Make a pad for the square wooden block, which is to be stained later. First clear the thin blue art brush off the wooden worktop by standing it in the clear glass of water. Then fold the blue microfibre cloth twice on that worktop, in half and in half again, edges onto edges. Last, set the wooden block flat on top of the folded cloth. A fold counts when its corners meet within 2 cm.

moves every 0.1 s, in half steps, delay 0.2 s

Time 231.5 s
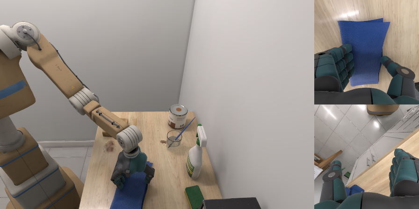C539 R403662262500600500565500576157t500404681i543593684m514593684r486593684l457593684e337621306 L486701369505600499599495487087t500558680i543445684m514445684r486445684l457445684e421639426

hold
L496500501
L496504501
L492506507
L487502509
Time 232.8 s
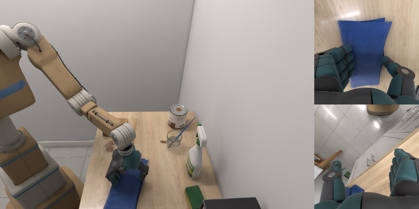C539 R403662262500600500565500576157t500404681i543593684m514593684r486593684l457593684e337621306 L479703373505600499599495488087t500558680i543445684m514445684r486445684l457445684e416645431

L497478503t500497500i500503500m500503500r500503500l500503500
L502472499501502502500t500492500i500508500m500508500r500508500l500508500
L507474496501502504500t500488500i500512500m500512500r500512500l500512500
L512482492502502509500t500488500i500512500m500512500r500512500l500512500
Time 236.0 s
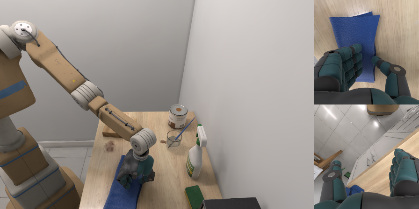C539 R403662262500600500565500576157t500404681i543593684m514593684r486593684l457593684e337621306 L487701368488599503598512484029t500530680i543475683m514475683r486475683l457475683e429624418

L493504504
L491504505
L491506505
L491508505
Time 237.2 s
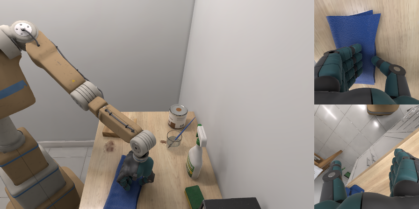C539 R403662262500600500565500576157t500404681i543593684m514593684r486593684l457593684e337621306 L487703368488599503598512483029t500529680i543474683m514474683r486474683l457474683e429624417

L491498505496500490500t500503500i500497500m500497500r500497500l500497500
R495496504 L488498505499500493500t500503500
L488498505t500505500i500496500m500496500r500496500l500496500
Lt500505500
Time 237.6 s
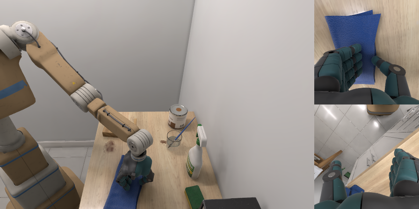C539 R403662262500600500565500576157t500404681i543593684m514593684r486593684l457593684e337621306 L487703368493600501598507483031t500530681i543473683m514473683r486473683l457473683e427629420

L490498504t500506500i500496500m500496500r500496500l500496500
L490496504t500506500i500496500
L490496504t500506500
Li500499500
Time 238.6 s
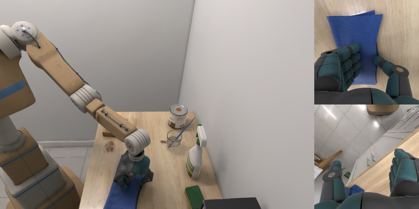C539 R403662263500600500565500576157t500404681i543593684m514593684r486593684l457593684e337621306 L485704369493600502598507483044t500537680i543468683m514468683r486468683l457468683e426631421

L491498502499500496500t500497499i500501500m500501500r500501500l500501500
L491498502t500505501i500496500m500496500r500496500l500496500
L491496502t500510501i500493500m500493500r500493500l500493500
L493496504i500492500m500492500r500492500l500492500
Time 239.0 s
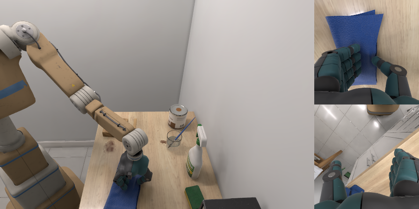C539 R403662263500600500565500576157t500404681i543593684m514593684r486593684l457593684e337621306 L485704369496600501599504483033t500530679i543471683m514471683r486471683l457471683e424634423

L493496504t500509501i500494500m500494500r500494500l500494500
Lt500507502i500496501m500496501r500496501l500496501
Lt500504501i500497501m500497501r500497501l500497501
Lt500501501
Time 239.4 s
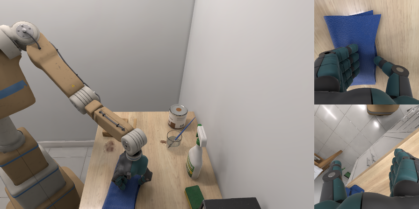C539 R403662262500600500565500576157t500404681i543593684m514593684r486593684l457593684e337621306 L484704369496600501599504483049t500538680i543463683m514463683r486463683l457463683e423635423

Lt500499500i500499500m500499500r500499500l500499500
L497496503499500498500t500499500
L494496502498500491500
L491494505497498487500t500496500i500504500m500504500r500504500l500504500
L488494505498498489500t500496499i500502500m500502500r500502500l500502500
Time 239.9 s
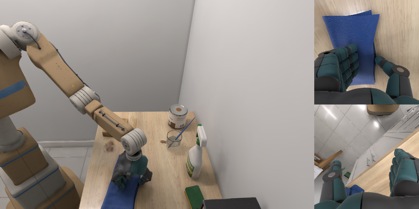C539 R403662263500600500565500576157t500404681i543593684m514593684r486593684l457593684e337621306 L484704369496600501599504483054t500541681i543461684m514461684r486461684l457461684e423635423

L487496503499500493500t500499500
L487498501t500495500i500505500m500505500r500505500l500505500
L491500502498500501500t500495500
L496500501501500507500i500505500m500505500r500505500l500505500
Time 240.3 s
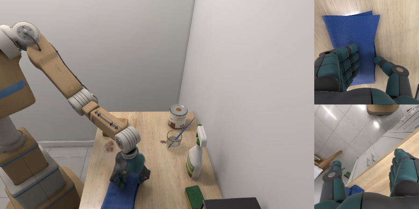C539 R403662263500600500565500576157t500404681i543593684m514593684r486593684l457593684e337621306 L482703369504600500599496484049t500538680i543463684m514463684r486463684l457463684e419641427

L500500503502500509500t500493498i500503499m500503499r500503499l500503499
Lt500485496i500506499m500506499r500506499l500506499
L498498501t500483495i500507498m500507498r500507498l500507498
Lt500489497i500505499m500505499r500505499l500505499
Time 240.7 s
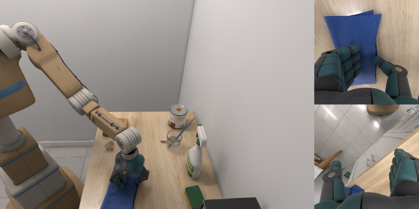C539 R403662263500600500565500576157t500404681i543593684m514593684r486593684l457593684e337621306 L482703369500600500599500484040t500534680i543468683m514468683r486468683l457468683e420639426

Lt500496500i500503500m500503500r500503500l500503500
Lt500502502
Lt500503502
L496498501498500501500t500500501i500502500m500502500r500502500l500502500
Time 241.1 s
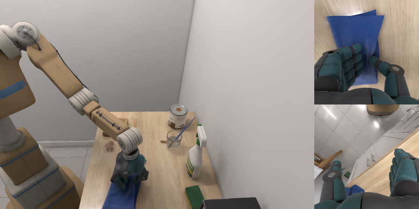C539 R403662263500600500565500576157t500404681i543593684m514593684r486593684l457593684e337621306 L482704369499600500599501484021t500521677i543474682m514474682r486474682l457474682e421639425

L493498504
L490498504t500493498i500504500m500504500r500504500l500504500
L490498504500502503500t500486495i500507499m500507499r500507499l500507499
L487498503t500485494i500507498m500507498r500507498l500507498
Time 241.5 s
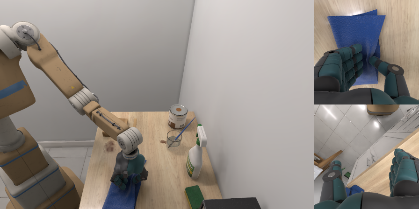C539 R403662263500600500565500576157t500404681i543593684m514593684r486593684l457593684e337621306 L481704369499600500599501484020t500522678i543476682m514476682r486476682l457476682e421639426

L487498503500500503500t500487495i500507498m500507498r500507498l500507498
L487498503t500491497i500505499m500505499r500505499l500505499
L487498503501500502500i500504500m500504500r500504500l500504500
L487498503t500494499i500504500m500504500r500504500l500504500
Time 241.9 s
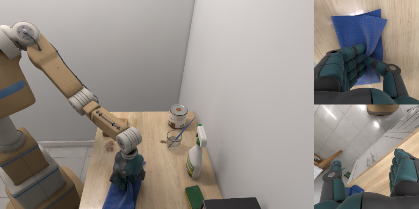C539 R403662263500600500565500576157t500404681i543593684m514593684r486593684l457593684e337621306 L479704370496600500599503483000t500509674i543484681m514484681r486484681l457484681e420640426

hold
Lt500492497i500505499m500505499r500505499l500505499
hold
Li500505499m500505499r500505499l500505499
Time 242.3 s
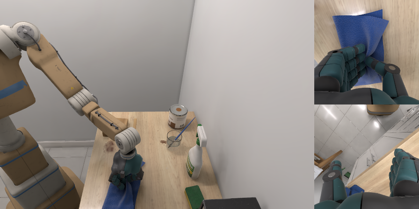C539 R403662263500600500565500576157t500404681i543593684m514593684r486593684l457593684e337621306 L478704370496600501599504483000t500509675i543486682m514486682r486486682l457486682e419641426

L493488504t500491497m500505499r500505499
L484474506499498498500i500505499l500505499
L477464507499498496500i500506498m500506498r500506498l500506498
L471460507499500496500t500490496
L468462506500500497500
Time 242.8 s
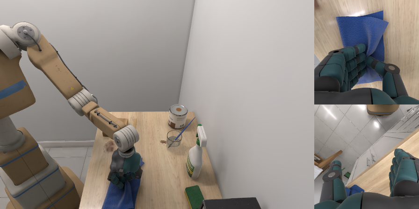C539 R403662262500600500565500576157t500404681i543593684m514593684r486593684l457593684e337621306 L476701370497600500599503484000t500509676i543486682m514486682r486486682l457486682e418642427

L467466508500500497500
L464470508500500497500
L460476509500500497500
L458482507500500497500
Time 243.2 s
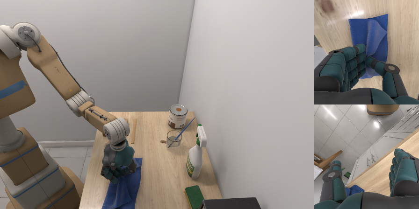C539 R403662263500600500565500576157t500404681i543593684m514593684r486593684l457593684e337621306 L470693372500600499599500484000t500509676i543486682m514486682r486486682l457486682e414646430

L461486507500500497500
L470488505500500497500
L486494505
hold
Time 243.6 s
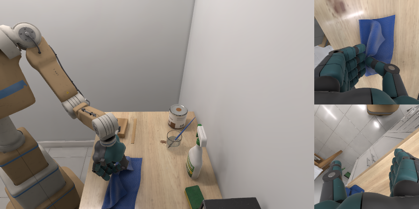C539 R403662263500600500565500576157t500404681i543593684m514593684r486593684l457593684e337621306 L462690373503600499599497484000t500509676i543486682m514486682r486486682l457486682e408651431

hold
hold
Lr500507498
L500496500
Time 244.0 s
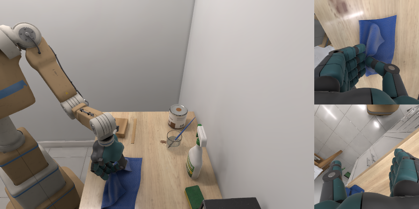C539 R403662262500600500565500576157t500404681i543593684m514593684r486593684l457593684e337621306 L461690373503600499599497484000t500509676i543486682m514486682r486486682l457486682e406652431

hold
Lt500489495i500506498m500506498l500506498
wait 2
L511498501i500507498m500507498
L524500497l500507498
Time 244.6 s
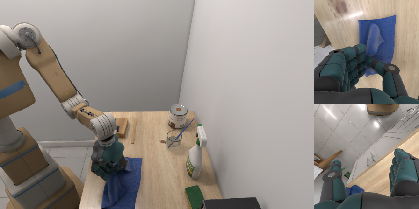C539 R403662263500600500565500576157t500404681i543593684m514593684r486593684l457593684e337621306 L461690373503600499599497484000t500509676i543486682m514486682r486486682l457486682e407652431

L531506496
L531512496500498500500
L526512496499496498500t500488495
L519510497499496498500
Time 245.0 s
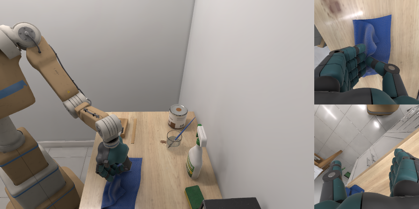C539 R403662262500600500565500576157t500404681i543593684m514593684r486593684l457593684e337621306 L467692372503600500599497484000t500510676i543487683m514487683r486487683l457487683e410649431

L508506501r500507497
Lm500507497
Li500507497
hold
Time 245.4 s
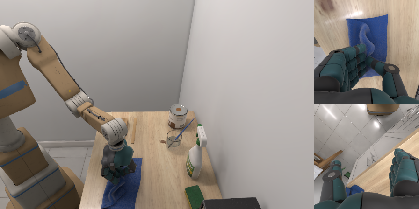C539 R403662263500600500565500576157t500404681i543593684m514593684r486593684l457593684e337621306 L471694371503600500599497487000t500509677i543487683m514487683r486487683l457487683e413647430

L496494501499500498500
L482484500496498495500
L466474501493496492500
L452470503489494488500
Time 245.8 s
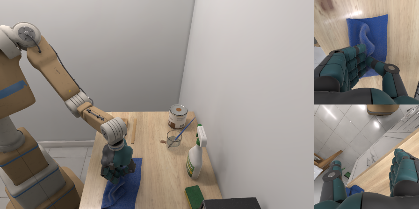C539 R403662263500600500565500576157t500404681i543593684m514593684r486593684l457593684e337621306 L470694371504600499599496487000t500509677i543487683m514487683r486487683l457487683e412648430

L446470502485494486500
L444474506485494486500
L443480508487494488500
L443494508492496494500
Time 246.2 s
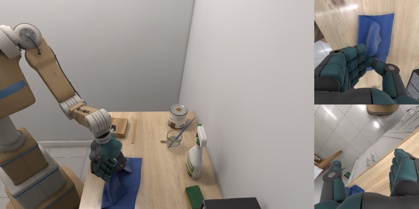C539 R403662263500600500565500576157t500404681i543593684m514593684r486593684l457593684e337621306 L460688371514599490599486491000t500510677i543487683m514487683r486487683l457487683e403655433

L444506506497496500500
L447518504501498504500
L452524503504498507500
L460528503507500508500
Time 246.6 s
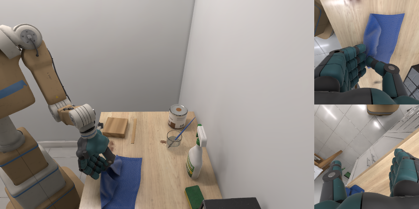C539 R403662262500600500565500576157t500404681i543593684m514593684r486593684l457593684e337621306 L449687372518597485598481496000t500510677i543487683m514487683r486487683l457487683e388661434

L467524502507500508500
L480514502
L493502504
hold
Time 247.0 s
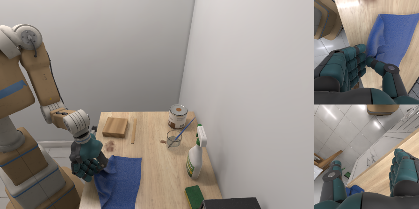C539 R403662262500600500565500576157t500404681i543593684m514593684r486593684l457593684e337621306 L441693372513599489599487495000t500509677i543487683m514487683r486487683l457487683e379663431

hold
hold
hold
L493510501503500503500
L487522501507500505500
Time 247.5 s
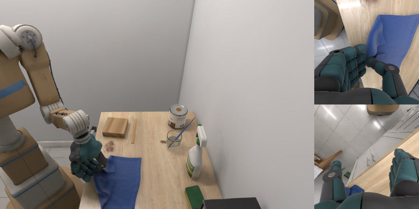C539 R403662262500600500565500576157t500404681i543593684m514593684r486593684l457593684e337621306 L440694372513599489599487495000t500509677i543487683m514487683r486487683l457487683e378663431

L487526501508500506500
L489520502505500506500
L493512504503500503500
hold
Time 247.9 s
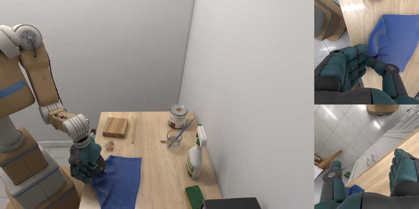C539 R403662262500600500565500576157t500404681i543593684m514593684r486593684l457593684e337621306 L439698372509599493599490495000t500509677i543487683m514487683r486487683l457487683e377663430

hold
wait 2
Lt500497498i500501499m500501499r500501499l500501499
Lt500513502i500490500m500490500r500490500l500490500
Lt500524504i500485501m500485501r500485501l500485501
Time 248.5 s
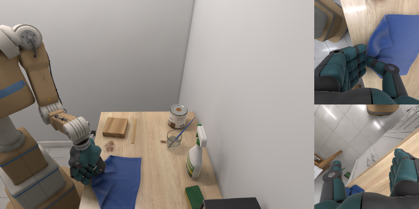C539 R403662262500600500565500576157t500404681i543593684m514593684r486593684l457593684e337621306 L438700372508600494600492495000t500509677i543487683m514487683r486487683l457487683e377663430

Lt500526504i500484501m500483501r500483501l500484501
Lt500518503m500489501r500489501
Lt500509501m500495500r500495500
hold
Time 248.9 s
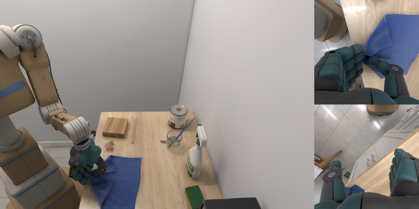C539 R403662262500600500565500576157t500404681i543593684m514593684r486593684l457593684e337621306 L438700372508600494600492495020t500522679i543476683m514476683r486476683l457476683e377663430

hold
hold
L498476504496500495500t500503500i500498500m500498500r500498500l500498500
L503456503491500492500
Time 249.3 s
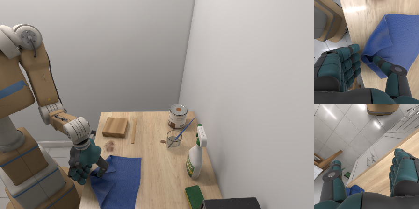C539 R403662262500600500565500576157t500404681i543593684m514593684r486593684l457593684e337621306 L438700372508600494600492495040t500534681i543469684m514469684r486469684l457469684e377663430

L521450500489500491500t500508500i500493500m500493500r500493500l500493500
L540456497491500489500t500509500i500491500m500491500r500491500l500491500
L546466494492500491500i500493500m500493500r500493500l500493500
L537478497493500492500
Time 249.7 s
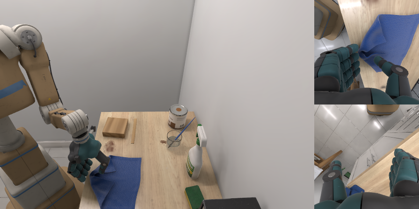C539 R403662262500600500565500576157t500404681i543593684m514593684r486593684l457593684e337621306 L441692372514598489599486496048t500538681i543464684m514464684r486464684l457464684e378663431

L520488501
hold
L497496503
hold
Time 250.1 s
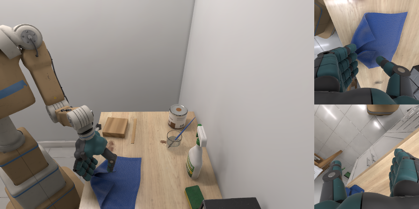C539 R403662262500600500565500576157t500404681i543593684m514593684r486593684l457593684e337621306 L448688371518597485598481496059t500543680i543459684m514459684r486459684l457459684e385662433

L501498502t500497500i500503500m500503500r500503500l500503500
L518500500503500503500i500501500m500501500r500501500l500501500
L541500498507500505500t500490498i500504499m500504499r500504499l500504499
L567500497510500505500t500499500i500501500m500501500r500501500l500501500
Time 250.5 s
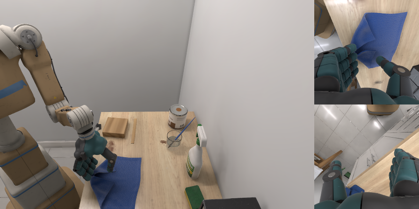C539 R403662262500600500565500576157t500404681i543593684m514593684r486593684l457593684e337621306 L448688371518597485598482496057t500543681i543460684m514460684r486460684l457460684e385662433

L585500497511500506500t500492498i500504499m500504499r500504499l500504499
L595502496512500508500t500501500i500502500m500502500r500502500l500502500
L595506496512500508500t500496500
L575526498508500506500t500502501
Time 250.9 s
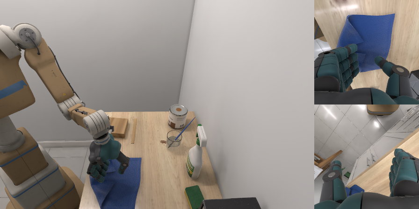C539 R403662262500600500565500576157t500404681i543593684m514593684r486593684l457593684e337621306 L461689370514599492599486495051t500538680i543462683m514462683r486462683l457462683e401655432

L548546497504500502500
L523548499
L507536499
L498520501
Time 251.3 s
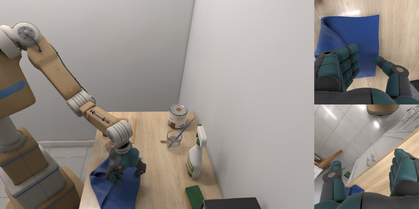C539 R404662263500600500565500576157t500404681i543593684m514593684r486593684l457593684e337621306 L478696370507600500600493495048t500538680i543464683m514464683r486464683l457464683e416645428

Lt500501500
hold
L497496500
L497496500500500500500
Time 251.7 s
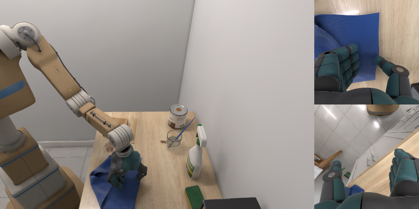C539 R403662263500600500565500576157t500404681i543593684m514593684r486593684l457593684e337621306 L480701370508600499599492494049t500538680i543464683m514464683r486464683l457464683e415645428

hold
L497498503
L497504503
L497508503
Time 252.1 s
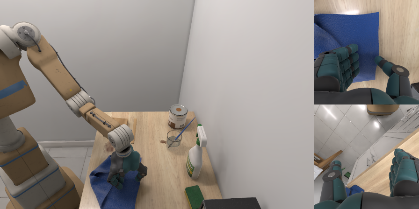C539 R403662263500600500565500576157t500404681i543593684m514593684r486593684l457593684e337621306 L480701369508600499599492494050t500539680i543464683m514464683r486464683l457464683e415645428

L498508501
L497508503
L496506501
L496508501
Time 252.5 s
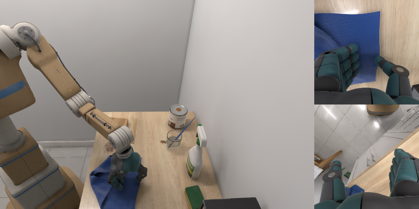C539 R403662263500600500565500576157t500404681i543593684m514593684r486593684l457593684e337621306 L480703370508600499599492494050t500539680i543464683m514464683r486464683l457464683e415645428

L497496503
hold
hold
hold
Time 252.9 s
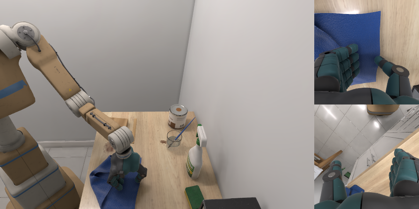C539 R403662263500600500565500576157t500404681i543593684m514593684r486593684l457593684e337621306 L480703370508600500600492494049t500539680i543464683m514464683r486464683l457464683e415645428

hold
hold
L507498502
L525498504
L545496509
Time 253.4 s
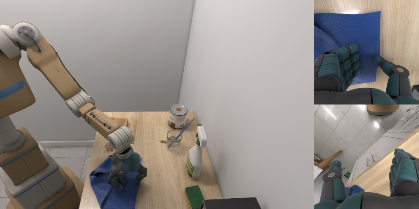C539 R403662263500600500565500576157t500404681i543593684m514593684r486593684l457593684e337621306 L480704370508600499600492494049t500539680i543464683m514464683r486464683l457464683e415645428

L555496511i500500501m500500501
L559496512r500500501
L556494512i500500501m500500501
L552494513
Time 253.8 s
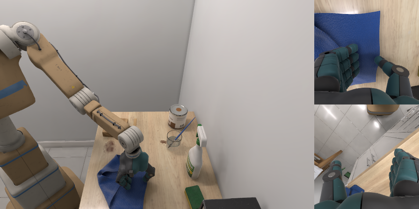C539 R403662262500600500565500576157t500404681i543593684m514593684r486593684l457593684e337621306 L490704371508600500600492494050t500539680i543464683m514464683r486464683l457464683e421639427

L542494511
L528494507
L510494505
hold
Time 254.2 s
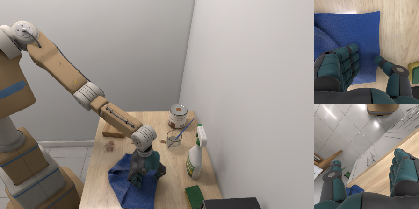C539 R403662263500600500565500576157t500404681i543593684m514593684r486593684l457593684e337621306 L500703373507600500600493495050t500539680i543463684m514463684r486463684l457463684e429629424

R494496502
L494494502m500500499
Li500500499
hold
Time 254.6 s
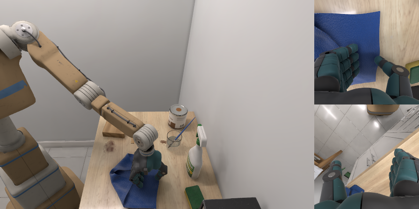C539 R403662263500600500565500576157t500404681i543593684m514593684r486593684l457593684e337621306 L502703373508600499600492494050t500539680i543464684m514464684r486464684l457464684e429628424

L494492502500502497500
L491490502t500503500i500497500m500497500r500497500l500497500
L484492503500500500500
L480494504t500505500i500496500m500496500r500496500l500496500
L477498507500500503500t500505500i500496500m500496500r500496500l500496500
